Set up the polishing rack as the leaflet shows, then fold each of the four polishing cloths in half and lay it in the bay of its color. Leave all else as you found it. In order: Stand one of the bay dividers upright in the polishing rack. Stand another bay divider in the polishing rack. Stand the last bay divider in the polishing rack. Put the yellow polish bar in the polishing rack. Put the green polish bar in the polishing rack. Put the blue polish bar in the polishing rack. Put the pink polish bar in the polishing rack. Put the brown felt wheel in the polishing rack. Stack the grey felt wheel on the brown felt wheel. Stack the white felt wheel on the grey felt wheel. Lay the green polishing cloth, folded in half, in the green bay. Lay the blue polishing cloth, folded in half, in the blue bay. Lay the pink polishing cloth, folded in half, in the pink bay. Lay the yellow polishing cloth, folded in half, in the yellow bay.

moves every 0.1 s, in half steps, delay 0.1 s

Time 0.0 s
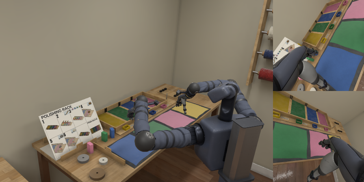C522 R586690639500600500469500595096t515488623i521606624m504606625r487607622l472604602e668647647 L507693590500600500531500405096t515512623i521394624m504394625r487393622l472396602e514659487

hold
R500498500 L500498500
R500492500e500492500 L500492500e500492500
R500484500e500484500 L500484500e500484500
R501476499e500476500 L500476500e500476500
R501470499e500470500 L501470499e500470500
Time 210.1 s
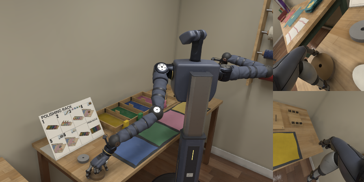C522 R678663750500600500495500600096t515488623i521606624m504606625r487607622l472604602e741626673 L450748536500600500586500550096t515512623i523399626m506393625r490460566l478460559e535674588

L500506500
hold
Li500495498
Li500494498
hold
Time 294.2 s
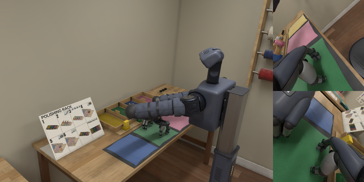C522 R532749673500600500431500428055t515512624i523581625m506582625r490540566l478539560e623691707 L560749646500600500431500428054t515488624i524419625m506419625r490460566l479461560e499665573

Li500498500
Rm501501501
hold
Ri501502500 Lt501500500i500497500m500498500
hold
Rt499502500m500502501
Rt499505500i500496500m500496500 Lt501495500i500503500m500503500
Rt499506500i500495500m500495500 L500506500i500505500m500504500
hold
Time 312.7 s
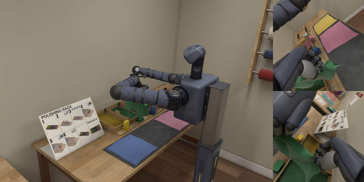C522 R486697708500600500436500423000t518538623i523552624m506545624r489543556l478542551e573664732 L516696684500600500436500423000t518459622i523445624m505454625r490457556l478458551e468641596

B558500499
B553500499
B547500500
B538500500
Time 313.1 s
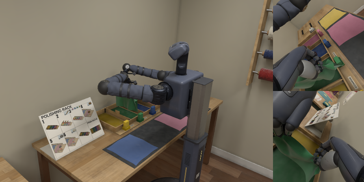C522 R467698725501600500436500424000t518538623i523552624m506545624r489543556l478542551e555664748 L496697701500600499436500423000t518459622i523445624m505454625r490457556l478458551e450641612

R503498497 B528500500
B516500500
hold
hold
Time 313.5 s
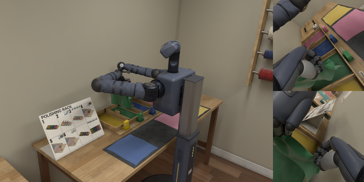C522 R459698732501600500436500424000t518538623i523552624m506545624r489543556l478542551e549664753 L488697708500600499436500423000t518459622i523445624m505454625r490457556l478458551e444641617

hold
hold
hold
hold
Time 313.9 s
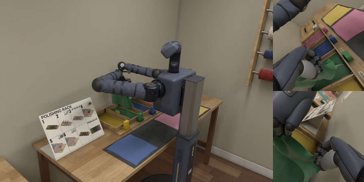C522 R460697731500600500436500424000t518538623i523552624m506545624r489543556l478542551e550664753 L489696707500600499436500423000t518459622i523445624m505454625r490457556l478458551e444641617

hold
hold
hold
hold
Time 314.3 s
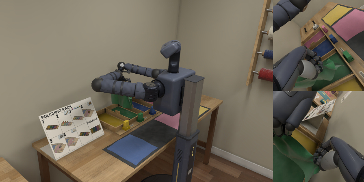C522 R460697731500600500436500424000t518538623i523552624m506545624r489543556l478542551e550664753 L489696707500600499436500423000t518459622i523445624m505454625r490457556l478458551e444641617

hold
hold
hold
hold
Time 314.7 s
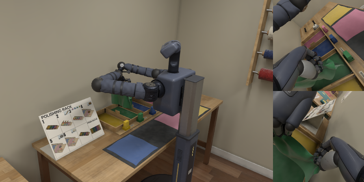C522 R460697731500600500436500424000t518538623i523552624m506545624r489543556l478542551e550664753 L489697707500600499436500423000t518459622i523445624m505454625r490457556l478458551e444641617

hold
hold
hold
hold
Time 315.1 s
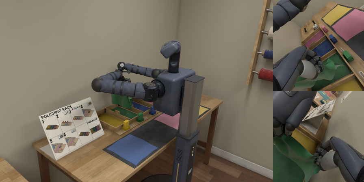C522 R460697731500600500436500424000t518538623i523552624m506545624r489543556l478542551e550664753 L489697707500600499436500423000t518459622i523445624m505454625r490457556l478458551e444641617

R495498493 L495500493
R488498487 L488502487
R480500480 L482502478
R474500475 L477504474
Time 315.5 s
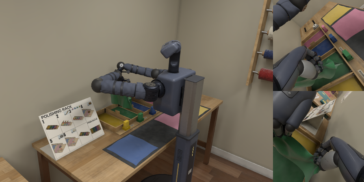C522 R457697729500600500436500424000t518538623i523552624m506545624r489543556l478542551e547664751 L487697705500600500436500423000t518459622i523445624m505454625r490457556l478458551e443642614

R473502470 L476504473
R474504472 L477504472
R476506473 L476506473
R474506472 L473508473
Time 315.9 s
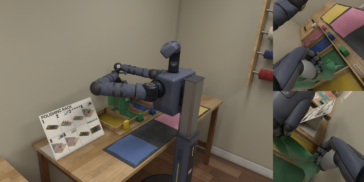C522 R451698722501600500436500424000t518538623i523552624m506545624r489543556l478542551e541663746 L481698699500600500436500423000t518459622i523445624m505454625r490457556l478458551e443644606

R474508472 L474510472
R474510475 L476512473e500502467
R479514476 L479518476e500502473
R485520478 L482522478
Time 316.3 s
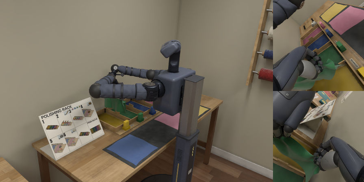C522 R446700717501600500436500424000t518538623i523552624m506545624r489543556l478542551e537663742 L476700694500600500436500423000t518459622i523445624m505454625r490457556l478458551e443645601

R486526482 L486526482
R488528487 L486526485
R491532486 L489530488
R494532489 L492534491
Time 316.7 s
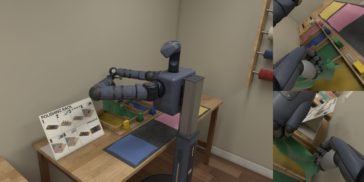C522 R443707713501600500436500424000t518538623i523552624m506545624r489543556l478542551e534665737 L473707689500600499436500423000t518459622i523445624m505454625r490457556l478458551e443648596

R498534496 L496536496
R504538504 L500538503
R511536512 L506536511
R514532518 L512532516
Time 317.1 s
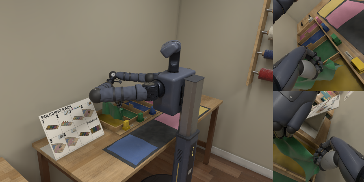C522 R444715713500600500436500424000t518538623i523552624m506545624r489543556l478542551e535670736 L472715690500600499436500423000t518459622i523445624m505455625r490457556l478458551e443652597

R518524522 L518524522e499506526
R521518524 L523518523e499504528
R523514526 L523514526e499502528
R523512528 L523512526
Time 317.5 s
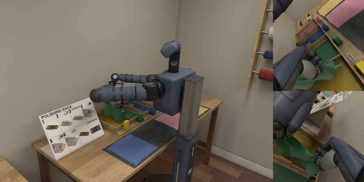C522 R448720719500600500435500424000t518538623i523552624m506545624r489543556l478542551e540673740 L477720695500600499436499423000t518459622i523445624m505455625r490457556l478458551e443653603

R521514527e523506523 L524510527
R523516526 L523512526
R523514526 L523514526
R523512526 L523516526
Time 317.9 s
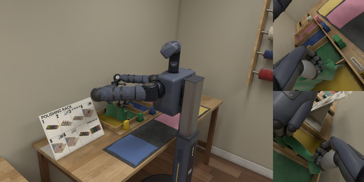C522 R452723724500600500436500424000t518538623i523552624m506545624r489543556l478542551e543674743 L481722700500600499436500423000t518459622i523445624m505455625r490457556l478458551e443655609

R523514526 L523516526
R521516527 L523516526
R521516524 L524518524e505504531
R523516523 L524516521e506502529
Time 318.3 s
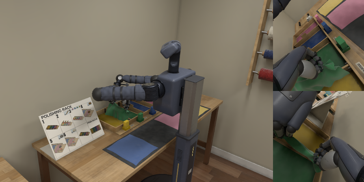C522 R458726730500600500435500424000t518538623i523552624m506545624r489543556l478542551e549677747 L487727706500600499436499423000t518459622i523445624m505455625r490457556l478458551e444657618

R523518523 L521514524e507506528
R521518524 L521516524e509510529
R520520523 L521518524e509512529
R520518526 L518518524e509510529
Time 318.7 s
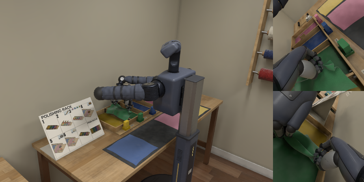C522 R463730736500600500435500424000t518538623i523552624m506545624r489543556l478542551e553679750 L491730712500600499436499423000t518459622i523445624m505455625r490457556l478458551e446659625

R520520526 L518518524
R520520523 L518516524
R517516517 L517512520
R512510513 L512508513
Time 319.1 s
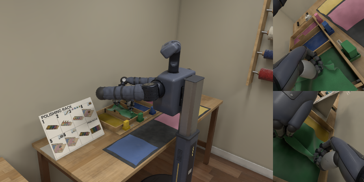C522 R466734740500600500436500424000t518538623i523552624m506545624r489543556l478542551e556681751 L495734717500600499436499423000t518459622i523445624m505455625r490457556l478458551e448661630

R506504508 L506504505
hold
L500500500
hold
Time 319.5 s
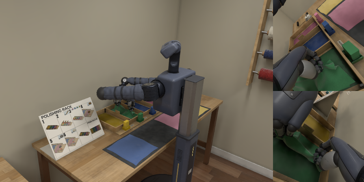C522 R467735742500600500436500424000t518538623i523552624m506545624r489543556l478542551e558682751 L496735718500600499436499423000t518459622i523445624m505455625r490457556l478458551e449662632

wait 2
R501492501 L500490500
R503482503 L503482500
R504468504 L506472500
R506460503 L509466502
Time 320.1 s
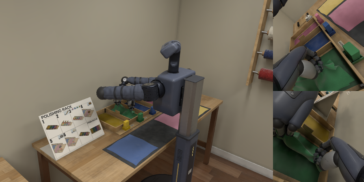C522 R468733742500600500435500424000t518538623i523552624m506545624r489543556l478542551e558681752 L496733718500600500436500423000t518459622i523445624m505455625r490457556l478458551e449661632

R506458505 L509462505
R506460508 L507460507e499474507
R508460509 L507460507e499472507
R508460509 L509460508
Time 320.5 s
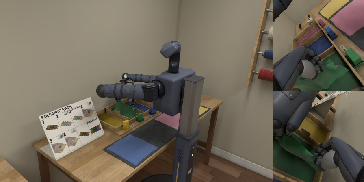C522 R469723744500600500436500424000t518538623i523552624m506545624r489543556l478542551e560677755 L498723719500600500436500423000t518459622i523445624m505455625r490457556l478458551e448655633

R508460509 L509462508
R508460509e508476515 L509462508
R509460511e509478514 L512464508
R511460512500498500500e508482509 L512464511503498500500
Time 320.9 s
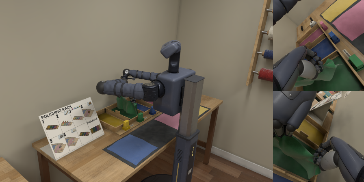C522 R471715746500600500436500424000t518538623i523552624m506545624r489543556l478542551e562672758 L500715721500600499436500423000t518459622i523445624m505455625r490457556l478458551e449651635

R511462515e508482509 L513464512
R511466515 L516464515500500500500
R515470519 L520466520
R518474524 L523470523
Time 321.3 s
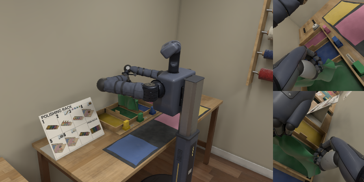C522 R473707748500600500436500423000t518538623i523552624m506545624r489543556l478542551e563670760 L503708724500600501436500423000t518459622i523445624m505455625r490457556l478458551e449648637

R521476527 L526474525
R523476528 L526480528e516484530
R524482527 L526486528
R524488527 L524490527
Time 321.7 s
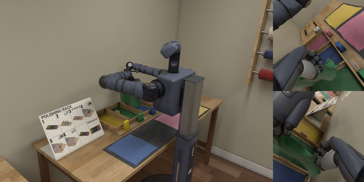C522 R478702754500600500436500423000t518538623i523552624m506545624r489543556l478542551e567667762 L508702730500600500436500423000t518459622i523445624m505455625r490457556l478458551e452645643

R526492531 L524492524
R526494534 L524494527
R526496534 L524496530
R524498533 L527498530
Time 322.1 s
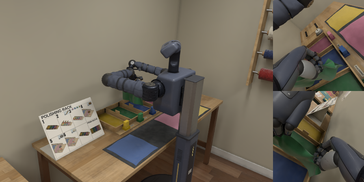C522 R483700761500600500436500423000t518538623i523552624m506545624r489543556l478542551e571666764 L513700736500600500436500423000t518459622i523445624m505455625r490457556l478458551e456644650

R521498527 L523500526
R514498520 L517502517
L509502508
R500500503
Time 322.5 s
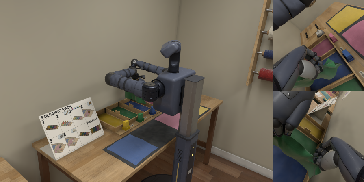C522 R488699766500600500436500423000t518538623i523552624m506545624r489543556l478542551e574666766 L518700742500600500436500423000t518459622i523445624m505455625r490457556l478458551e461644656

hold
hold
hold
hold
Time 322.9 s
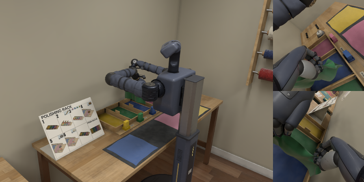C522 R488699767500600500436500423000t518538623i523552624m506545624r489543556l478542551e574665766 L518700742500600500436500423000t518459622i523445624m505455625r490457556l478458551e461644656

hold
L500502497
hold
hold
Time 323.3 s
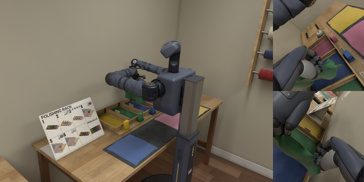C522 R488699767500600500436500423000t518538623i523552624m506545624r489543556l478542551e574665766 L518700742500600501436500423000t518459622i523445624m505455625r490457556l478458551e461644656

hold
hold
hold
hold
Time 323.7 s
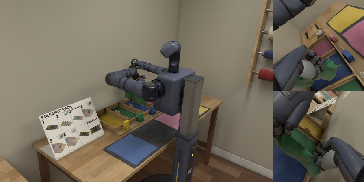C522 R488699767500600500436500423000t518538623i523552624m506545624r489543556l478542551e574665766 L518700742500600501436500423000t518459622i523445624m505455625r490457556l478458551e461644656

hold
hold
hold
hold
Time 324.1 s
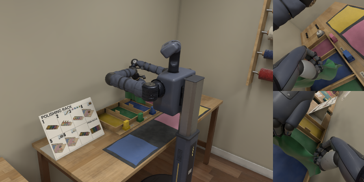C522 R488699767500600500436500423000t518538623i523552624m506545624r489543556l478542551e574665766 L518700742500600501436500423000t518459622i523445624m505455625r490457556l478458551e461644656

hold
hold
R501506501 L501508501e501496501
R503514503 L503514503
R505522507 L505520507
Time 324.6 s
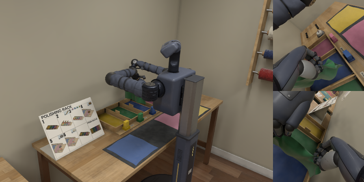C522 R488700767500600500436500423000t518538623i523552624m506545624r489543556l478542551e575666766 L518701742500600500436500423000t518459622i523445624m505455625r490457556l478458551e461644656

R506528511 L503526508
R505530510 L503530508
R505530507 L503530505
R504528504 L504530504
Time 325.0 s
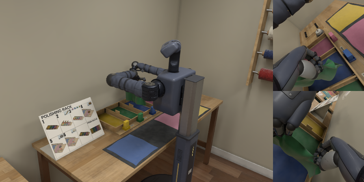C522 R490707769500600500436500423000t518538623i523552624m506545624r489543556l478542551e576669765 L519707744500600500436500423000t518459622i523445624m505455625r490457556l478458551e463648658

R503528503 L504530504
R503528503 L503528505
R503530503 L502526504
R501530501 L500526500
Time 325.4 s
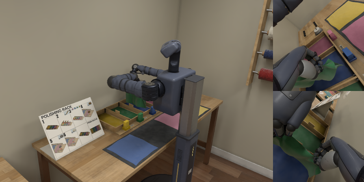C522 R491713769500600500436500423000t518538623i523552624m506545624r489543556l478542551e576671765 L519713745500600500436500423000t518459622i523445624m505455625r490457556l478458551e464651659

R499530499 L497526497
R495528493 L494526492e497508497
R492526488e499508499 L492526488
R489524485 L489522485
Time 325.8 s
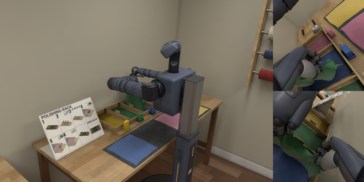C522 R490720768500600500436500423000t518538623i523552624m506545624r489543556l478542551e576674763 L518720744500600500436500423000t518459622i523445624m505455625r490457556l478458551e464655659

R485520484 L485520484
R483520480499500501500 L482516481
R482516481 L483514480
R482512481 L483514480
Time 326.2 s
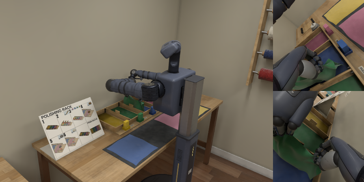C522 R487724765500600499436499423000t518538623i523552624m506545624r489543556l478542551e574676762 L515723741500600500436500423000t518459622i523445624m505455625r490457556l478458551e462656656

R482510478 L485512478
R480510477 L485510478
R480510477 L485510478
R482510478 L483512477
